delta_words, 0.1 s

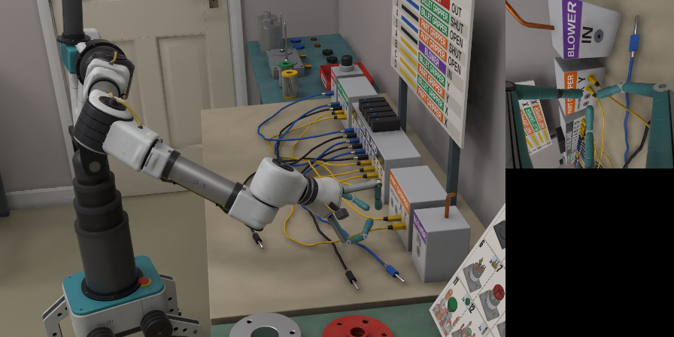R 225 787 1315, 77 53 36, -63 72 29, 27, tips 0 -20 168, 17 10 167, -17 10 167. Base. Camera 877, -3 45 89, 100 6 0

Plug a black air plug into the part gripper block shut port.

R left 16 up 3 near 7 cw 1 open 3t500498500i502501500m499501500 B500500500
